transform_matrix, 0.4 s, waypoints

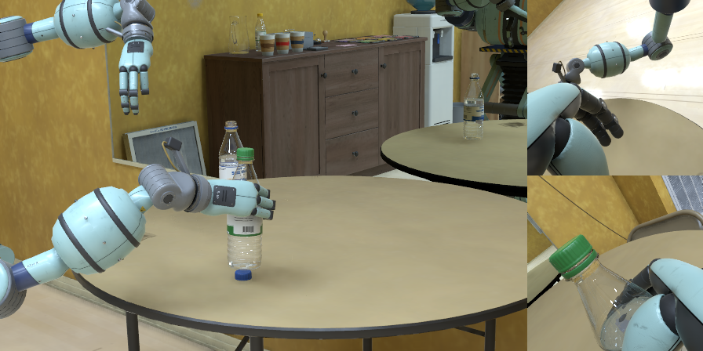R 432 -564 888, 79 46 -41, 50 -87 -2, 34, tips 14 20 123, 20 69 124, 4 70 124, -12 78 121. L 450 -217 1034, 0 0 -100, 69 73 0, 50, tips 15 -15 125, 24 -79 125, 6 -79 125, -10 -40 66. Camera -678 -1660 1294, 71 67 -22, 68 -73 -3
right matrix: 0.364 0.501 0.785 0.432 0.190 -0.865 0.464 -0.564 0.912 -0.020 -0.410 0.888; gripper: 0.034; thumb: 0.014 0.020 0.123; index: 0.020 0.069 0.124; middle: 0.004 0.070 0.124; ring: -0.012 0.078 0.121
left matrix: -0.728 0.685 -0.001 0.450 0.685 0.728 0.000 -0.217 0.001 -0.001 -1.000 1.034; gripper: 0.050; thumb: 0.015 -0.015 0.125; index: 0.024 -0.079 0.125; middle: 0.006 -0.079 0.125; ring: -0.010 -0.040 0.066

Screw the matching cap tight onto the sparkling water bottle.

right matrix: 0.403 0.337 0.851 0.425 0.122 -0.941 0.315 -0.665 0.907 -0.023 -0.420 0.889; gripper: 0.020; thumb: 0.018 0.043 0.119; index: 0.020 0.056 0.122; middle: 0.005 0.060 0.120; ring: -0.013 0.073 0.120
left matrix: -0.728 0.685 -0.001 0.450 0.685 0.728 0.000 -0.216 0.001 -0.001 -1.000 1.034; thumb: 0.015 -0.015 0.124; middle: 0.006 -0.080 0.125
